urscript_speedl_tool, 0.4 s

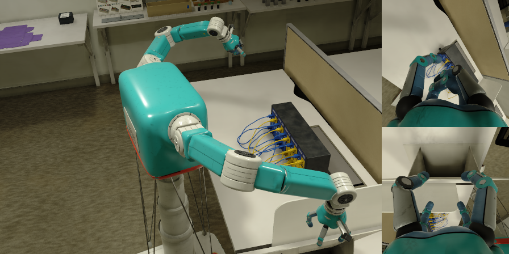R 354 993 800, -2 99 13, -82 -9 56, 80, tips 0 -47 123, 46 0 123, 0 47 123, -47 0 123. L 198 839 1789, 60 76 23, 71 -65 28, 0, tips 0 -18 95, 19 0 123, 0 16 67, -19 0 123. Base. Camera 2014, -4 58 81, 100 7 0

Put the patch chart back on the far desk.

speedl(in_tool([-0.003, -0.010, 0.087, 0.00, 0.00, -0.02]), a=5) # right
rq_move(92) # right
set_thumb([0.000, 0.000, 0.000]) # right
set_index([0.000, 0.000, 0.000]) # right
set_middle([0.000, 0.000, 0.000]) # right
set_ring([0.000, 0.000, 0.000]) # right
speedl(in_tool([0.000, 0.000, 0.000, 0.00, 0.00, 0.00]), a=5) # left
rq_move(255) # left
set_thumb([0.000, 0.000, 0.000]) # left
set_index([0.000, 0.000, 0.000]) # left
set_middle([0.000, 0.000, 0.000]) # left
set_ring([0.000, 0.000, 0.000]) # left
set_base([0.000, 0.000, 0.000])
